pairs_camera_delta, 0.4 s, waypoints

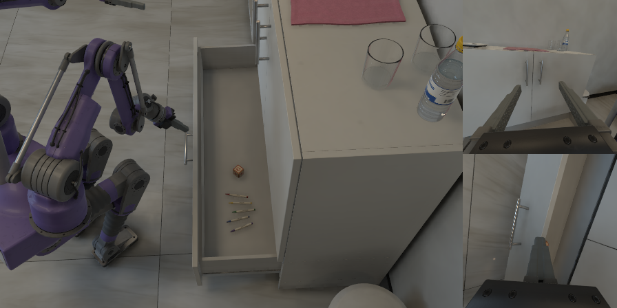R -180 -98 1787, 58 32 75, 78 -49 -40, 0. L -252 -465 1376, 96 25 -11, -26 70 -66, 80. Camera 1626, -3 -56 -83

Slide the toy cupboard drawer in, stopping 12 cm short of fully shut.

R: position x=+2 y=+11 z=+42 rotation rx=-11.0 ry=+2.8 rz=-6.1 | L: position x=+1 y=+0 z=+0 rotation rx=+0.1 ry=+0.1 rz=-0.1
